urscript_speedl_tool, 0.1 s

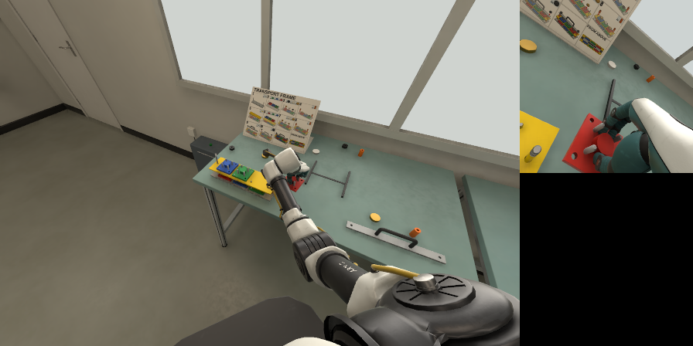R 145 636 592, 0 100 1, 59 0 81, 23, tips 15 28 124, 24 66 125, 6 66 125, -10 43 56, -22 41 51. Base. Head -22 45. Camera 1558, 0 71 70, 100 0 0

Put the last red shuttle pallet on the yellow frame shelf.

speedl(in_tool([0.090, 0.036, -0.054, 0.00, 0.00, 0.00]), a=5)
rq_move(234)
set_thumb([0.000, 0.000, 0.000])
set_index([0.000, 0.000, 0.000])
set_middle([0.000, 0.000, 0.000])
set_ring([0.000, 0.000, 0.000])
set_little([0.000, 0.000, 0.000])
set_base([0.000, 0.000, 0.00])
set_head([0.00, 0.00])
